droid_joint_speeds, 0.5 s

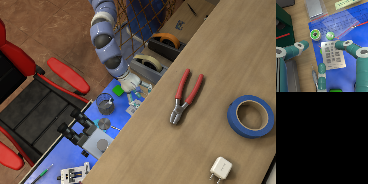R joints -4 15 -34 16 -17 -33 92, 607 472 889, 0 63 -77, 67 -58 -47, 62, tips 0 -39 146, 33 20 146, -34 20 147. Torso joints 457. Camera 971 693 1926, -34 -23 -91, -58 81 1

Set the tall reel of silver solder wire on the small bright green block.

[-0.32, -0.05, 0.15, 0.06, 0.11, 0.06, 0.93, 0.56, 0.000, 0.000, 0.000, 0.000, 0.000, 0.000, 0.000, 0.000, 0.000, -0.001]
